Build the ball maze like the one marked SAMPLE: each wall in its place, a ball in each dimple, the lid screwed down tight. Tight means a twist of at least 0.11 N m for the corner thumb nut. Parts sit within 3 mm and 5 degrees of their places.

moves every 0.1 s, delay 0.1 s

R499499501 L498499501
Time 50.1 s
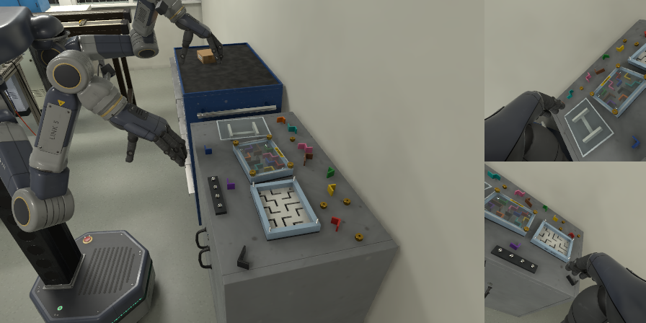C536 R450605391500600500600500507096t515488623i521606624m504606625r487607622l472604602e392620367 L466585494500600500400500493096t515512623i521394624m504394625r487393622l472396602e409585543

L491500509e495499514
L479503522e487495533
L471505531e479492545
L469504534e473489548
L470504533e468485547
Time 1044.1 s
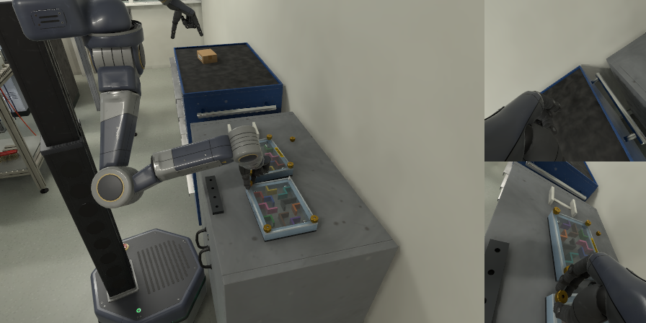C536 R504650421500600500526500597012t515532624i524560626m506560625r490540562l479539556e429619382 L444587576500600500406500467071t515512623i515396624m506456574r490459566l479461560e347558589

Rr500500497l500500498
hold
Rr500501497l500501498
hold
R499500500500505500500
R499500500500510500500t502510497r500501499l500501499
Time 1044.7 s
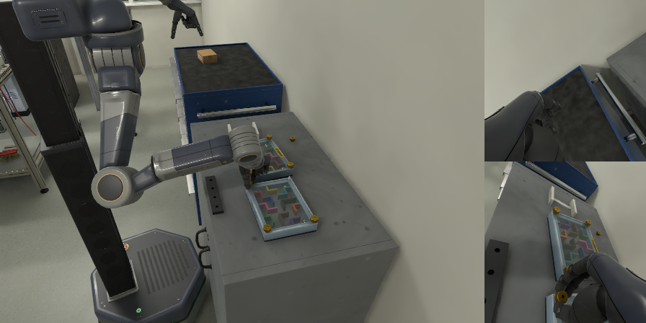C536 R504650421500600500527500596012t515532624i524559625m506559625r490541558l479540552e428620382 L444587576500600500406500467071t515512623i515396624m506456574r490459566l479461560e347558589

R499500500500517500500
R499500500500523500500e481515522
R499500500500525500500t502511497r499501499l500501499e480516528
R499500500500525500500i498494498m499495499
R499500500500526500500t503513496i498493498m499495498r499501499
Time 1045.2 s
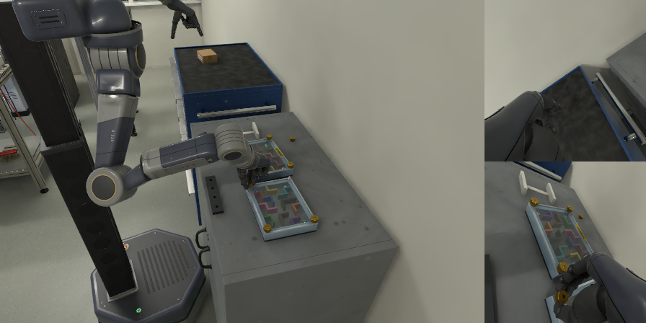C536 R504650422500600500557500582012t515532624i524559625m506560625r490542557l478541551e421625391 L444587576500600500406500467071t515512623i515396624m506456574r490459566l479461560e347558589

R499500499500526500500t503514496i498492498m500494498
R499500499500526500500
R499500499499525500500r500501500
R499500499499525500500
R499499499500526500500
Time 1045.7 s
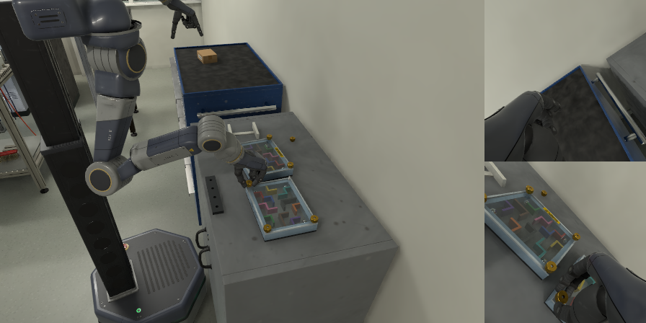C536 R504650422500600500591500541012t515532624i524559626m506559625r490543556l478542551e411630408 L444587576500600500406500467071t515512623i515396624m506456574r490459566l479461560e347558589

R499499499500526500500
R499500499500525500500
R499500499500526500500
R500499499500526500500
R500500499500526500500
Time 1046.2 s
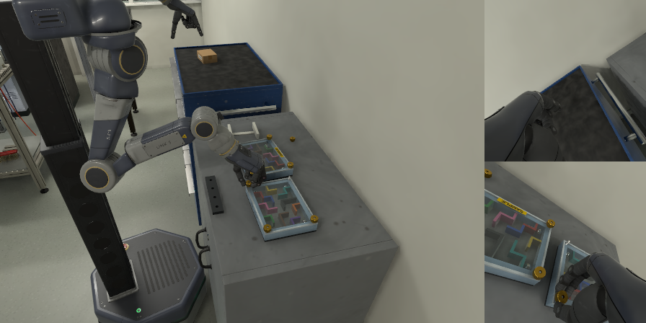C536 R504650422500600500600500492012t515532624i524559626m506559625r490543556l478542551e408630410 L444587576500600500406500467071t515512623i515396624m506456574r490459566l479461560e347558589

R499500499500526500500
R499500499500526500500
R499500499500526500500
R499500499500526500500
R499500499500526500500
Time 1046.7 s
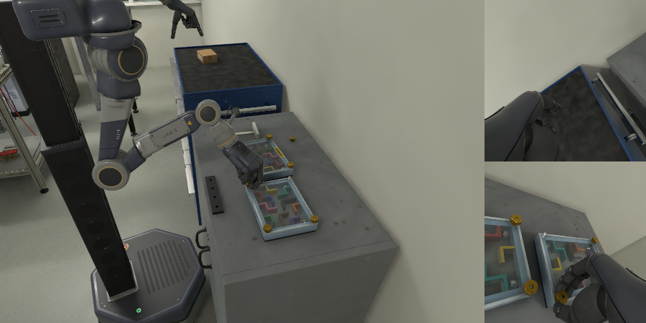C536 R504650422500600500584500446012t515532624i524559626m506559625r490543556l478542551e414633416 L444587576500600500406500467071t515512623i515396624m506456574r490459566l479461560e347558589

R499500499500526500500
R499500499500525501500
R500500499500525501500
R500500499500526500500
R499500499500526500500
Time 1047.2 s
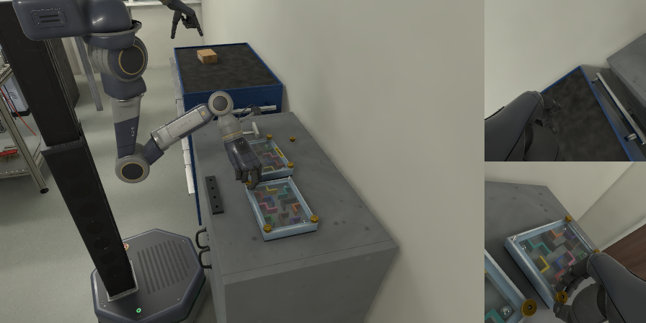C536 R504650422500600500553500415012t515532624i524559626m506559625r490543556l478542551e422635426 L444587576500600500406500467071t515512623i515396624m506456574r490459566l479461560e347558589

R499500499500525500500
R499500499500525500500
R499500499501525500500e520496528
R499500499501521501500
R499500499500516501500
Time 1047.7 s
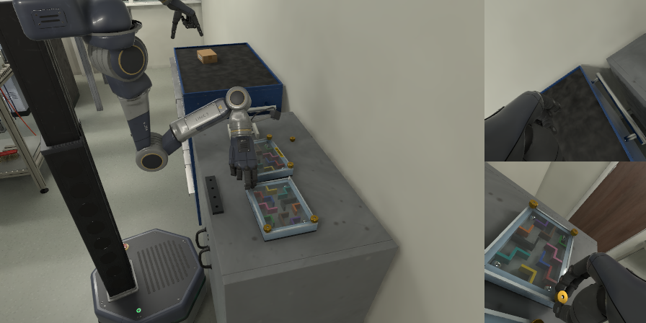C536 R504650422501600500506500400012t515532624i524559626m506559625r490543556l478542551e433634439 L444587576500600500406500467071t515512623i515396624m506456574r490459566l479461560e347559589

R499500499500509500500
hold
R499500499500500500500
hold
hold
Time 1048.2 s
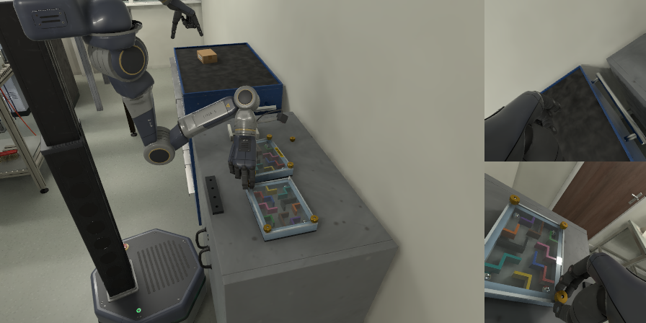C536 R504650422500600500491500400012t515532624i524559626m506559625r490543556l478542551e436633444 L444587576500600500406500467071t515512623i515396624m506456574r490459566l479461560e347559589

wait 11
Rt501507498i499495498m500497499
Rt500501500i500499500m500499500
Rt500499500i500501500m500501500
Rt500498500i500503500m500503500
Rt500497500i499504500m500504500
Rt500493500i500509500m500508500r500499502l500499501
Rt500495500i500507499m500507500r500498503l500498504
Ri500504499r501497504l501497504
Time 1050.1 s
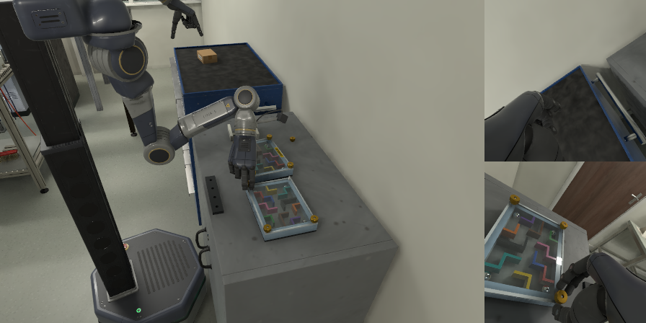C536 R504650422500600500491500400022t515528625i524565626m506564625r490543556l478542551e436633444 L444587576500600500406500467071t515512623i515396624m506456574r490459566l479461560e347559589

Rr500499506l501499505
Rr500500504
Rr500500502l500500503
Rr500500502
Rr500500502l500500502
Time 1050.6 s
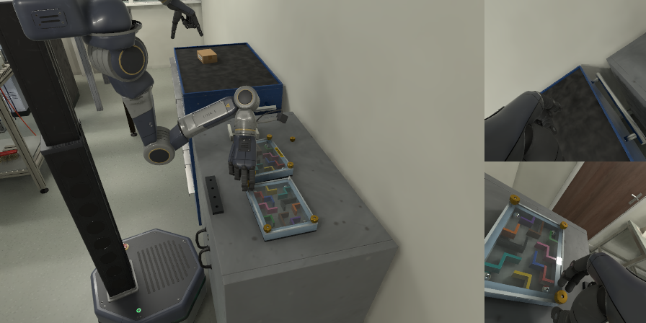C536 R504650422500600500491500400029t515524624i524569625m506569625r490541565l478539559e436633444 L444587576500600500406500467071t515512623i515396624m506456574r490459566l479461560e347559589

Rr500500502
Rr500500502
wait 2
R500500498500494500500
R500500498500487500500
R499500499500476500500
R499500499500466500500
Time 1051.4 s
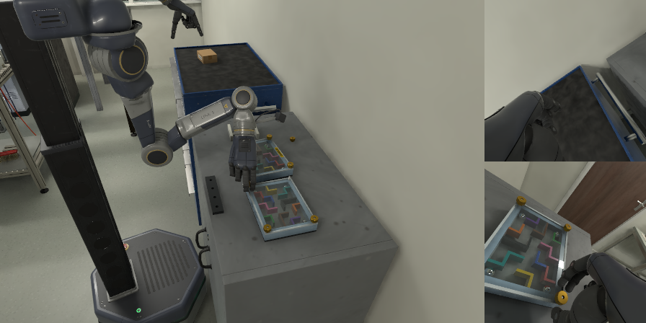C536 R504650422500600500501500400029t515524624i524569625m506569625r490541566l478540559e434634441 L444587576500600500406500467071t515512623i515396624m506456574r490459566l479461560e347559589

R499500498501463500500
R499500499501464500500
R500500499500465500500
R500499499500465499500
R500499499501465499500e476493467
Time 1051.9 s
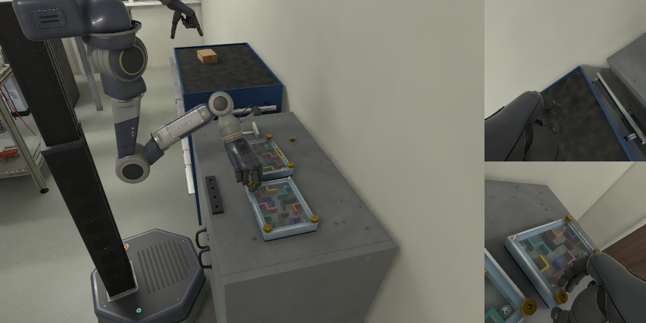C536 R504650422499600499563500422029t515524624i524569625m506569625r490541566l478540559e420635423 L444587576500600500406500467071t515512623i515396624m506456574r490459566l479461560e347559589

R499500499501465500500e479491471
R499499499500465500500
R499499498500466499500
R499500498501465500500
R500500499501465500500e496496490
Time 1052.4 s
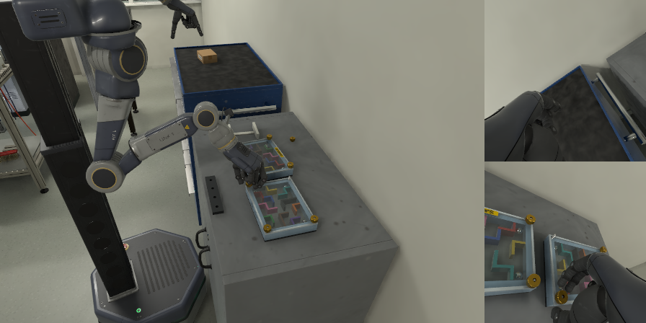C536 R504650421500600499599500484029t515524624i524569625m506569625r490541566l478540559e408630409 L444587576500600500406500467071t515512623i515396624m506456574r490459566l479461560e347558589

R500500500501465499500e502498491
R499500499500465500500e508500493
R499500499500465500500e515501492
R499500500501464500500e518498483
R499500499501464500500
